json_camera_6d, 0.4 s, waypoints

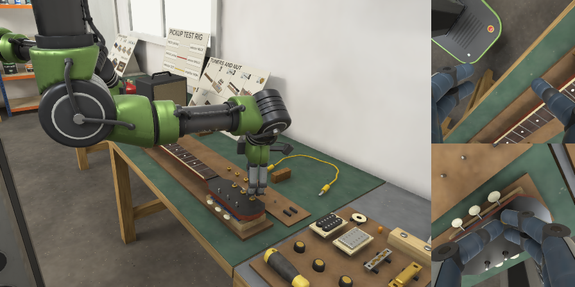R 94 114 765, -2 91 41, 9 41 -91, 0, tips 0 -9 144, 12 6 146, -12 8 146. L -300 -45 937, -1 91 42, 34 -39 86, 65, tips 0 42 145, 12 -41 147, -12 -41 147. Base. Camera 505, 2 -91 -42
{"right": {"position": [0.094, 0.114, 0.765], "rotation": [0.996, -0.019, 0.092, 0.091, 0.411, -0.907], "gripper": 0.000, "thumb": [0.000, -0.009, 0.144], "index": [0.012, 0.006, 0.146], "middle": [-0.012, 0.008, 0.146]}, "left": {"position": [-0.300, -0.045, 0.937], "rotation": [-0.939, -0.155, 0.306, 0.342, -0.387, 0.856], "gripper": 0.065, "thumb": [0.000, 0.042, 0.145], "index": [0.012, -0.041, 0.147], "middle": [-0.012, -0.041, 0.147]}, "base": [0.000, 0.000, 0.000]}

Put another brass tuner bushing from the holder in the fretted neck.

{"right": {"position": [0.092, 0.065, 0.871], "rotation": [0.996, -0.018, 0.092, 0.091, 0.411, -0.907], "gripper": 0.018, "thumb": [0.000, -0.018, 0.146], "index": [0.012, 0.017, 0.146], "middle": [-0.012, 0.017, 0.147]}, "left": {"position": [-0.300, -0.046, 0.937], "rotation": [-0.939, -0.155, 0.306, 0.342, -0.387, 0.856], "gripper": 0.066, "thumb": [0.000, 0.042, 0.145], "index": [0.012, -0.041, 0.147], "middle": [-0.012, -0.041, 0.147]}, "base": [0.000, 0.000, 0.000]}
